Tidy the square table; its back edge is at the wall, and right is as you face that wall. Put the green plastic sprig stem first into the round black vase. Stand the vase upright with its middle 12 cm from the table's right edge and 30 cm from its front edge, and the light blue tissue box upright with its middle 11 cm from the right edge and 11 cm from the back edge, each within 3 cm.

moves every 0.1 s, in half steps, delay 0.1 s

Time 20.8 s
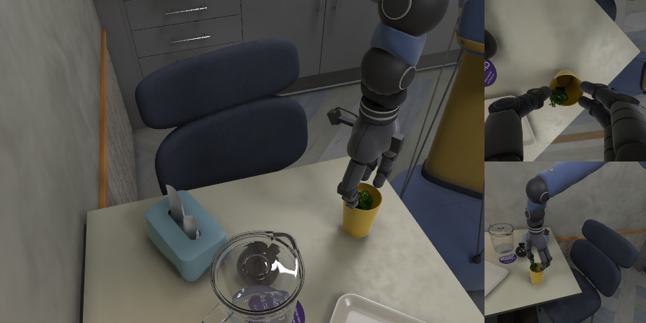C544 R555649383502600502565497576051t500463677i515536678m485536678e522509471

R501478496500506500500e499502502
R501478496500508500500e496504502
R499482494500512500500
R501486496499520502500
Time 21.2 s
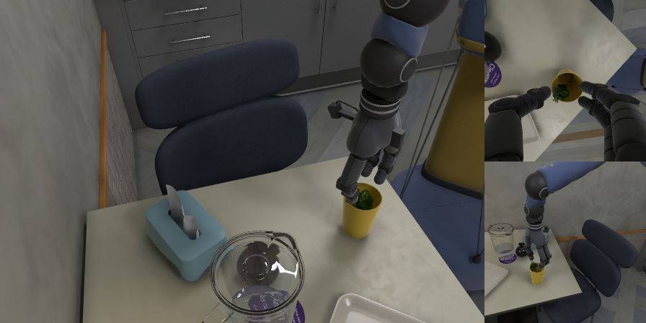C544 R554645382503600502568497574051t500463677i515536678m485536678e521508472

R502490497500526503500
R501490498500530503500
R501492498500534500500
R503494500500534500500
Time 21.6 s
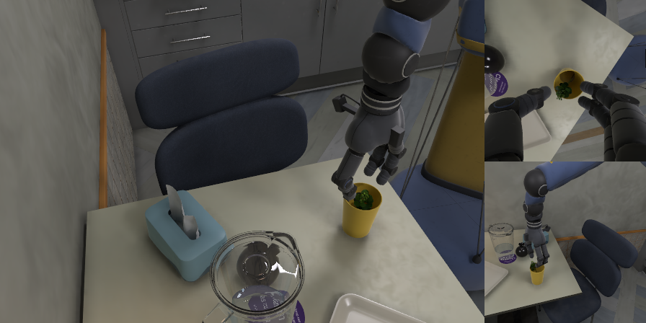C544 R554643381502600502580497560051t500463677i515536678m485536678e521507472

R504494498499536502500e492518501
R504494498499536502500
R503494500499536502500
R502492497499536502500
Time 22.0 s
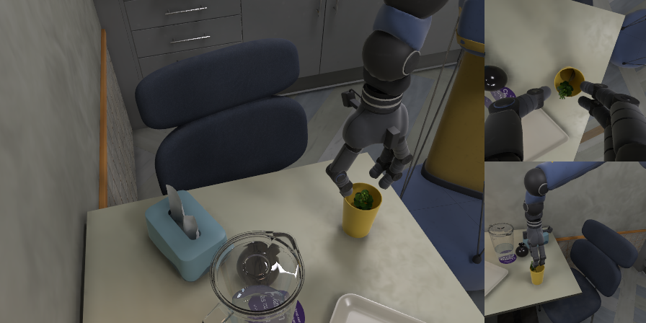C544 R554642381502600501593498537051t500463677i515536678m485536678e520510473

R504494498500536503500
R504494498502536501500
R502494497500534500500e493516500
R501494498499534502500
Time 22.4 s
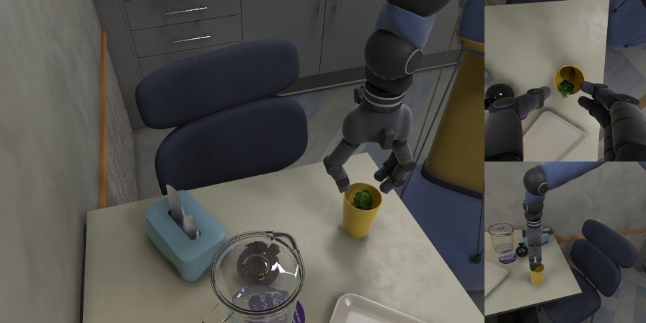C544 R554642380501600501599499511051t500463677i515536678m485536678e520510473

R502496501499536502500
R503496500500536503500
R504496498502536501500e496516495
R504496498502536501500
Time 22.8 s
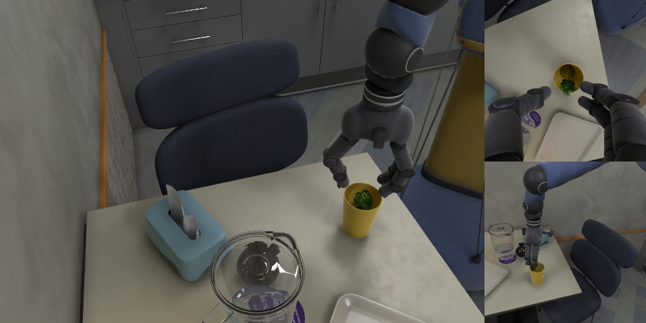C544 R554641380500600500599500484051t500463677i515536678m485536678e519512473

R502498501502536501500
R503496500502536501500
R504498501502536501500
R504498501502534501500
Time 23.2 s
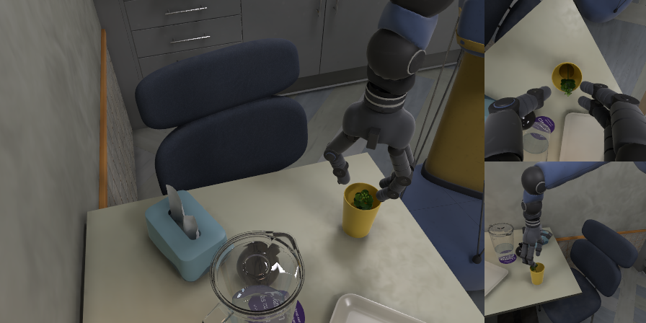C544 R554641379500600502591501458051t500463677i515536678m485536678e519514473

R503498502502534501500e502502494
R503498502502536501500e508488493
R503498500502536501500
R503496500502536501500
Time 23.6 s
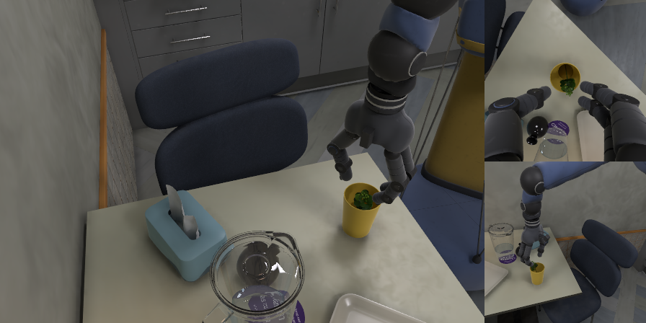C544 R554641379500600503577502436051t500463677i515536678m485536678e520513471

R502498501502536501500
R502498501502536501500
R502498501502536501500
R503498500500534500500
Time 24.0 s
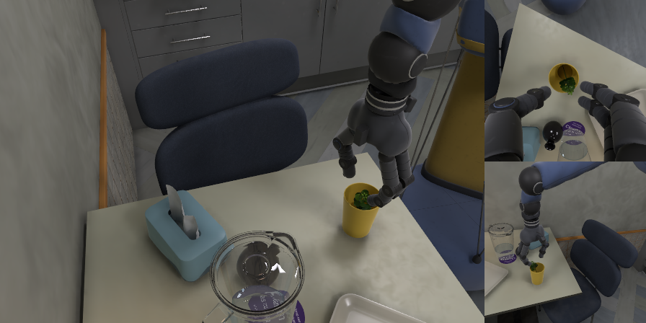C544 R554642379500600504557504418051t500463677i515536678m485536678e520513471

R504498501500534500500
R504498501502536501500e504498495
R503498500502536501500e510490490
R503496500502536501500
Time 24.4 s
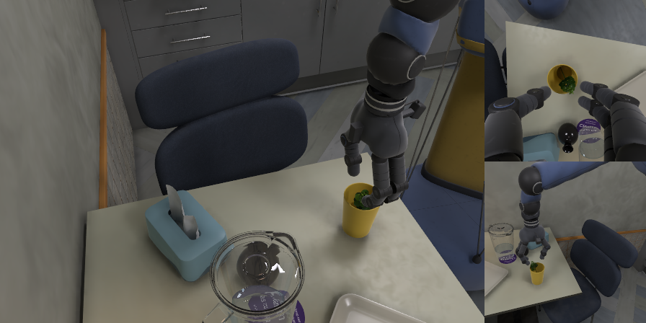C544 R554642379501600505533504406051t500463677i515536678m485536678e520513470

R502498501502536501500
R502498501502536501500
R502498501502536501500
R503498502502536501500
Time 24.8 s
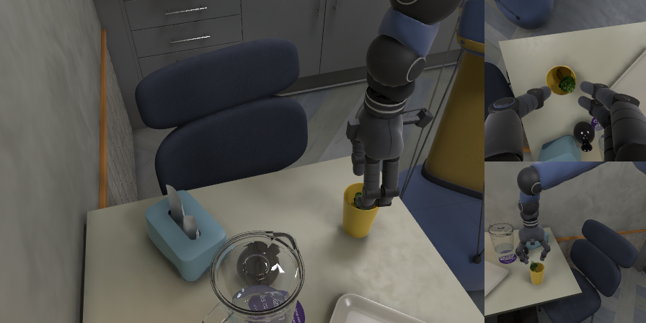C544 R554642379501600506506506400051t500463677i515536678m485536678e520513470

R504500501502534501500
R503498500502534501500
R503498500502536501500
R502498501500532500500e500500500
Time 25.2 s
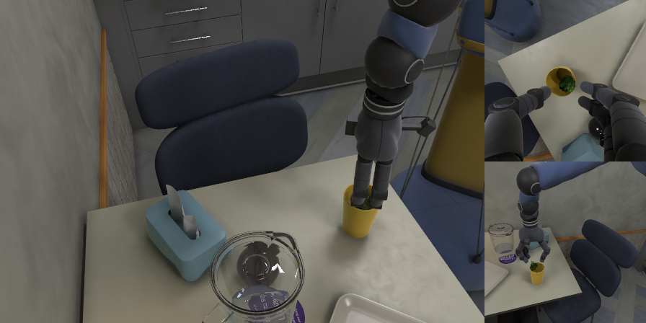C544 R554642379502600507480507402051t500463677i515536678m485536678e520515469

R503498502499526502500e507486498
R504496501499520502500
R504496501502514501500
hold
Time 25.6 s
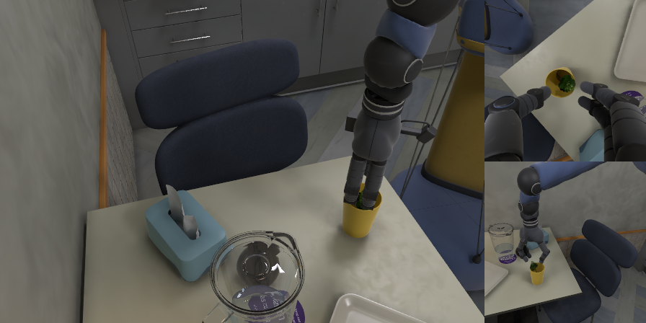C544 R554642379503600506461507408051t500463677i515536678m485536678e520513469

R500498500500502500500
hold
hold
Rt500501500i500499500m500499500
